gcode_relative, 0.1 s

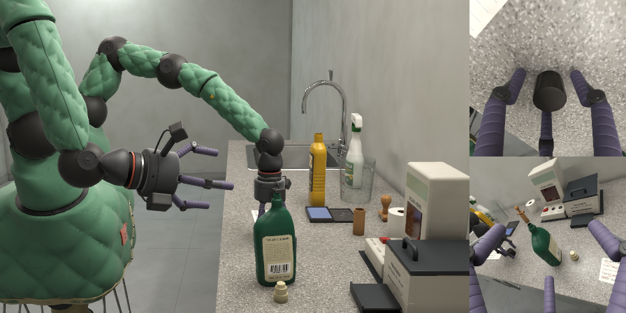R 440 -373 269, 88 40 -24, 43 -90 10, 102. L 560 22 20, 0 0 -100, 99 -12 0, 62. Camera 472 -1223 507, 0 98 -22, 100 0 -1

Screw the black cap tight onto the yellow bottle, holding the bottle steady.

T1 G91 G1 X0.0 Y0.0 Z0.0 A0.0 B0.0 C0.0 S102.0
T2 G91 G1 X0.0 Y0.0 Z0.0 A0.0 B0.0 C0.0 S22.0
